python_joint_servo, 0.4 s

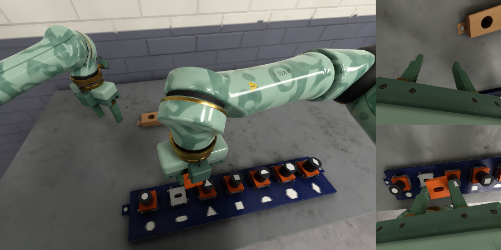R joints 104 13 -86 126 -122 113 58, 313 -7 111, 1 0 -100, 31 -95 0, 39. L joints 88 47 -71 99 128 -125 -104, 517 252 90, 0 -1 -100, -31 -95 2, 60. Torso joints 268. Base. Head 0 49. Camera 173 1 440, 66 0 -75, 0 -100 0
right.servo_j([1.808, 0.227, -1.498, 2.195, -2.135, 1.971, 1.013])
right.gripper.move(0.039)
left.servo_j([1.542, 0.827, -1.242, 1.735, 2.236, -2.185, -1.818])
left.gripper.move(0.060)
torso.move(0.268)
base.move(0.000, 0.000, 0.000)
head.move(0.001, 0.851)

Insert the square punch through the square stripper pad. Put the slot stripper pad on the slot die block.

right.servo_j([1.701, 0.110, -1.578, 2.149, -2.253, 1.927, 1.216])
right.gripper.move(0.029)
left.servo_j([1.430, 0.852, -1.173, 1.612, 2.104, -2.129, -2.023])
head.move(0.004, 0.851)
